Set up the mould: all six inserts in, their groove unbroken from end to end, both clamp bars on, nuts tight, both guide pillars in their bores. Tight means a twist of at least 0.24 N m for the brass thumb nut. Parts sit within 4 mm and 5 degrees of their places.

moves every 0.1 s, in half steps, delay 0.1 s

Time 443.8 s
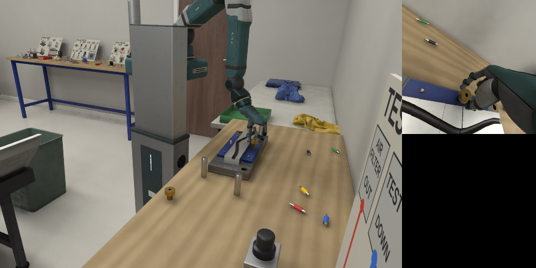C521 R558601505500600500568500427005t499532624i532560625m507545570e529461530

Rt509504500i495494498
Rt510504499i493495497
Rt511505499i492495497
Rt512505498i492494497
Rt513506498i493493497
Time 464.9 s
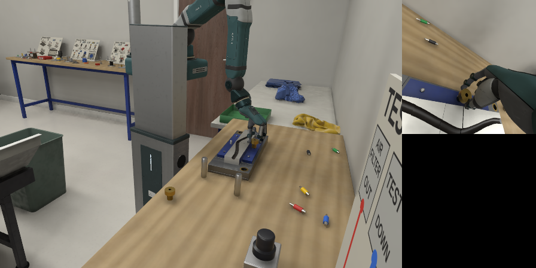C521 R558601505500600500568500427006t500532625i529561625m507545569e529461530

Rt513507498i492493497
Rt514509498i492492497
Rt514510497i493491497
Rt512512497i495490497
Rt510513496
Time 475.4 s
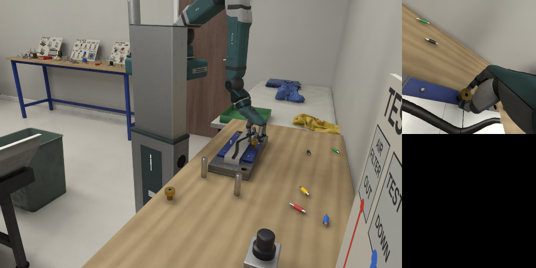C521 R557602505500600500568500427017t514525625i515568626m507545569e529461530

Rt493498500i506502500
Rt486502500i514498500
Rt482508500i517493500
Rt487510500i512491500
Rt496510500i504490499
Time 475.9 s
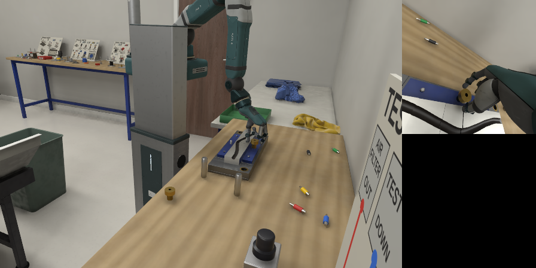C521 R558602505500600500568500427015t499526625i530567626m507545569e529461530

Rt506512500i496489498
Rt510512499i493488497
Rt511507500i494492498
hold
Rt511506499i494493497
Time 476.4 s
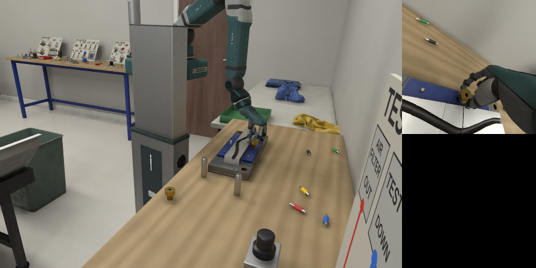C521 R558602505500600500568500427005t499533625i530561626m507545569e529461530

Rt512506498i493493496
Rt513507498i492493497
Rt513508498i492492497
Rt513510497i492491497
Rt512511497i494490497
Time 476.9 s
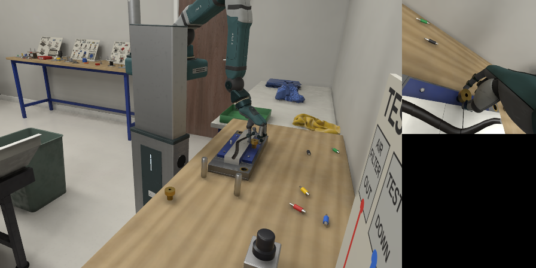C521 R558602505500600500568500427013t507527625i521565626m507545569e529461530

Rt511512497
Rt505500500i498502500
Rt503497500i499505500
Rt502496500i499505500
Rt496497500i503503500
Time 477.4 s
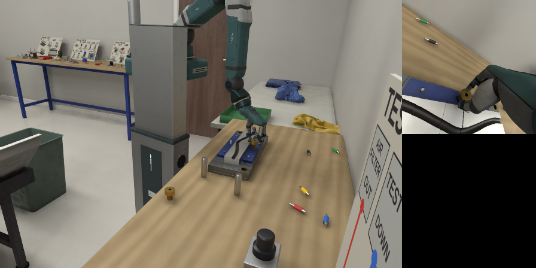C521 R558602505500600500568500427018t515524625i515570626m507545569e529461530

Rt488501500i510499500
Rt482506500i516494500
Rt484509499i516492500
Rt493510499i508491499
Rt503511499i499490498
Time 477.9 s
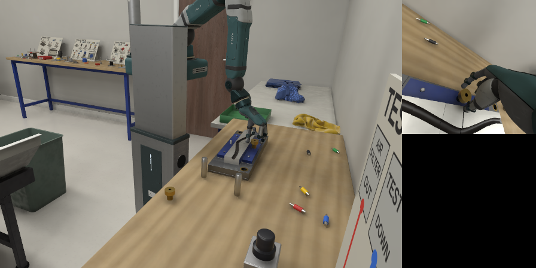C521 R558602505500600500568500427012t497528625i532565626m507545569e529461530

Rt509512499i493488497
Rt510508500i493491498
Rt510506500
R500500500t510506500i494492498
Rt511507499i493492497
